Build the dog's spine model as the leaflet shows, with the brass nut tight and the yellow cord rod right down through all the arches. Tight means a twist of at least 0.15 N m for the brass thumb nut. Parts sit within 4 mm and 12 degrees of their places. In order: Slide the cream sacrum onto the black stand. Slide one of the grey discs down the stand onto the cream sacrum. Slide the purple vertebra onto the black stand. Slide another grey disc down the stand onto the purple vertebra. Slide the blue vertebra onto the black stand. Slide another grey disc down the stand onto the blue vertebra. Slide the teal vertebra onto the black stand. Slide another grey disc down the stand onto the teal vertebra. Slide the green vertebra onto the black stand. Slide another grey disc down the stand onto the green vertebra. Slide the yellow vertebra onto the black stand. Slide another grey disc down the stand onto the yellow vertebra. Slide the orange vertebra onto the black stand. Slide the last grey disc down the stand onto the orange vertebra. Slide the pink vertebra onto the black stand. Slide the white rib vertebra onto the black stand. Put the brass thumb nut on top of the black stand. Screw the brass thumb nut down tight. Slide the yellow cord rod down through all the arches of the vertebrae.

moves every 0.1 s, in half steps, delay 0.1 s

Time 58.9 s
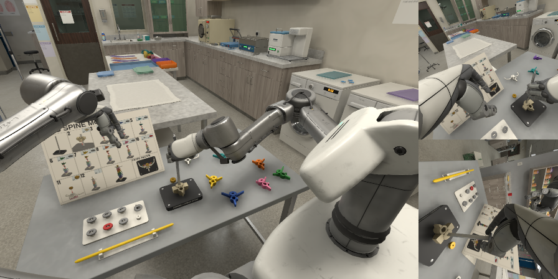C531 R469617407466572561410495456009t516532634i517569635m507547578r489543569e584575434 L429583392534594507519500402021t514475634i517424636m507453581r489457571e408556277

R502576500t500499500i500501500m499500502r500500502
R502576500r500500503
R502568500i499501500m500500501
R502556502
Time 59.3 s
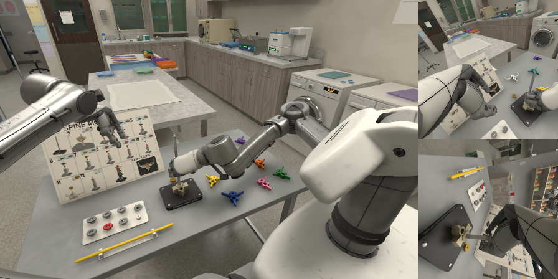C531 R469633407466572561410495456010t515532634i517570635m506547580r489543571e582588435 L429583391534594507519500402021t514475634i517424636m507453581r489457571e408557277

R502540502
R502528502
R502516502t499496500i500504500
Rt499492500i500508500
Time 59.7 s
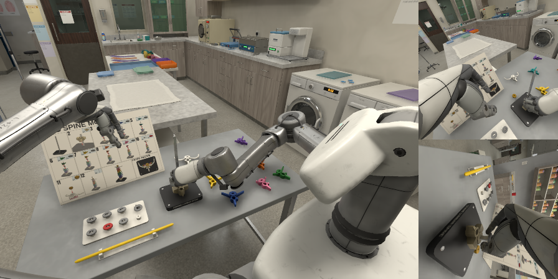C531 R469642407466572561410495456011t515532634i516570635m507547580r489543572e582597435 L429583391534594507519500402021t514475634i517424636m507453581r489457571e408557277

Rt499492500i500508500
hold
Rr500501500
hold
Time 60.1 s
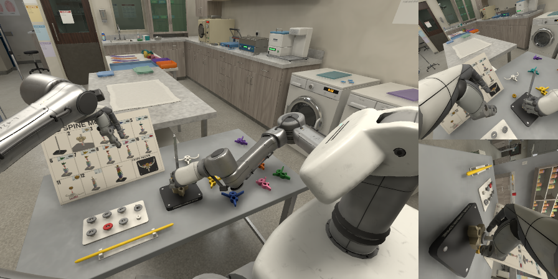C531 R469643407466572561410495456023t514523634i516578635m507547580r489543572e582597435 L429583391534594507519500402021t514475634i517424636m507453581r489457571e408557277

hold
hold
R504478497
R507460493r500499500
R519458477
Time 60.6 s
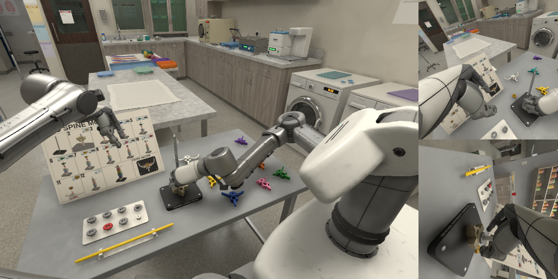C531 R470641407466572561410495456024t514523634i516579635m507547580r489544572e582596435 L429583392534594507519500402021t514475634i517424636m507453581r489457571e408557277

R537470466t500501500i500498500e512478502
R570484493498500500500t501504500i500495500e558482509
R596494533496504499500e606484507
R598498569488510500500t501504500i500495500e630484500 Le499502506
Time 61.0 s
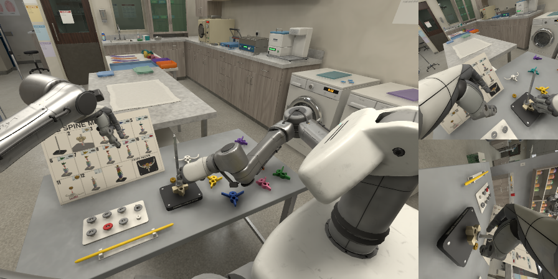C531 R480636404466572560410495456020t514525634i516576635m507547580r489543571e588591435 L429583391534594507519500402021t514475634i517424636m507453581r489457571e408557277

R585498592482518499500i500495500
R572498606477522498500t501503501
R564496609475524498500
R564496611475526498500t501503500
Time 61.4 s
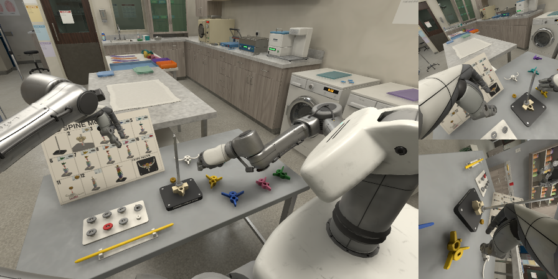C531 R497636424474580553405490469014t515529634i517571635m507547580r489543571e614587434 L429583392534594507519500402021t514475634i517424636m507453581r489457571e408557277

R564496611475526498500i500496499m500500499r500500499
R562496610473526498500i499499500m500500501r500501500e547454478
R562496610473526498500t500502499i500498499m499500500r500500499
R562496610475526498500t500502500i500498500m500500498r500500498
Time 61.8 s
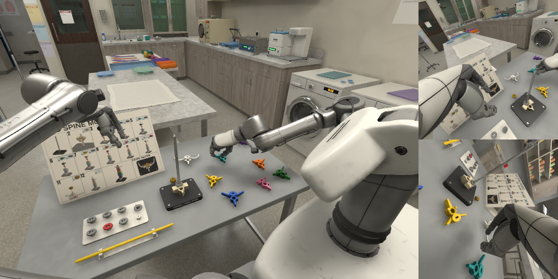C531 R510636447485590541401488490010t515531634i516569635m507547580r489544571e629579429 L429583392534594507519500402021t514475634i517424636m507453581r489457571e408557277

R562498610475526498500t500500501i500501500m500501500r500500501
R564496611475526498500t500499501m500500501r500500501
R564496609475526498500
R564496609475526496500
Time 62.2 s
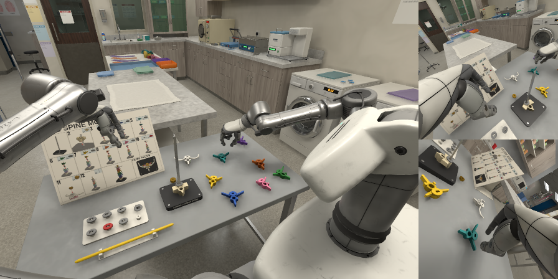C531 R524636471492596525401489510010t515532634i517569635m507547580r489543571e633571426 L429583392534594507519500402021t514475634i517424636m507453581r489457571e408557277

R562498610475526496500
R560498608475526496500
R562502608475526496500
R562512608476528500500
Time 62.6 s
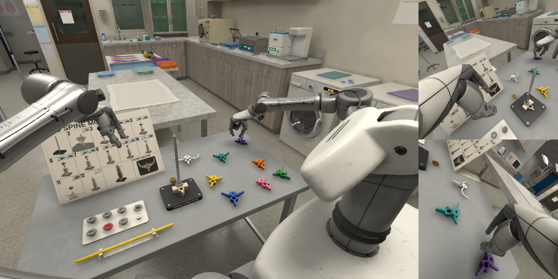C531 R539636497497600505405496532010t515532635i517569635m507547580r489543571e628572429 L429583392534594507519500402021t514475634i517424636m507453581r489457571e408557277

R558526600476528502500e436540528
R544534572482520501500
R527534540490514502500
R513522516496508501500
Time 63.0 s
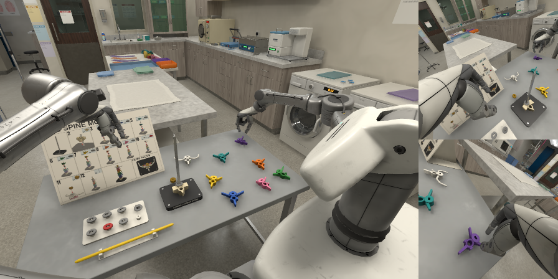C531 R547642512495600492411499546010t515532635i517569635m507547580r489543571e619578432 L429583392534594507519500402021t514475634i517424636m507453581r489457571e408557277

hold
hold
hold
hold
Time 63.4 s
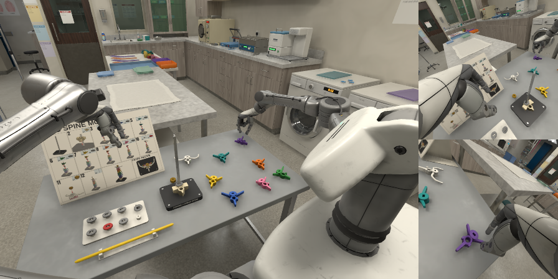C531 R548644513495599491412500548010t515532635i517569635m507547580r489543571e618580433 L429583392534594507519500402021t514475634i517424636m507453581r489457571e408557277

hold
hold
R497498496
hold
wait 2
